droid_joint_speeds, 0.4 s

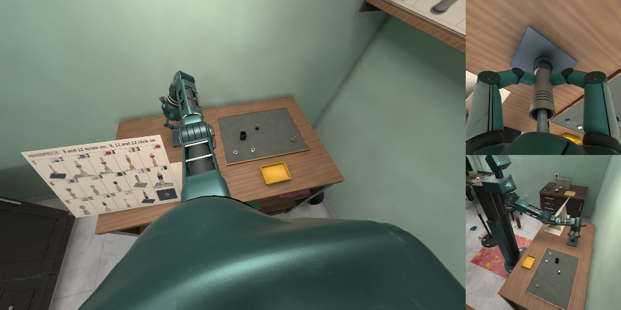R joints 5 63 38 41 -98 96, 669 24 902, 0 0 -100, -7 -100 0, 23, tips 0 -21 136, 17 10 136, -16 9 136. Torso joints 614. Base. Camera 98 -25 1493, 48 -19 -86, -36 -93 0

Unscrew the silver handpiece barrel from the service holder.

[0.00, 0.00, 0.00, -0.01, 0.00, -0.02, 0.80, 0.000, -0.010, 0.001, 0.010, 0.004, 0.001, -0.010, 0.004, 0.002, 0.000, 0.000, 0.000, 0.000]
